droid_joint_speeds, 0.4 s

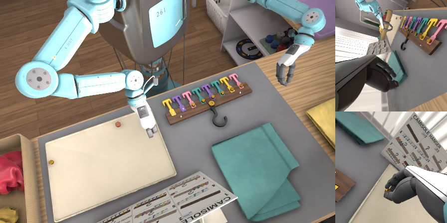R joints 80 80 -123 139 10 -75 116, 327 -356 65, 1 0 -100, 85 -52 0, 8, tips 16 35 124, 24 57 125, 6 59 125. L joints 65 16 -39 50 87 -73 -106, 635 96 148, 44 -26 -86, 34 93 -10, 10, tips 15 -34 124, 21 -59 125, 4 -59 125. Torso joints 320. Base. Camera 651 -587 880, -34 35 -87, 77 63 -5

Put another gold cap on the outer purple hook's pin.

[-0.19, -0.79, 0.24, -0.03, 0.28, -0.70, 0.48, 1.00, 0.000, 0.000, 0.000, 0.000, 0.000, 0.000, 0.000, 0.000, 0.000, 0.00, 0.00, 0.00, 0.01, 0.00, 0.00, 0.01, 0.89, 0.000, 0.000, 0.000, 0.000, 0.000, 0.000, 0.000, 0.000, 0.000, -0.001, 0.000, 0.000, 0.000]
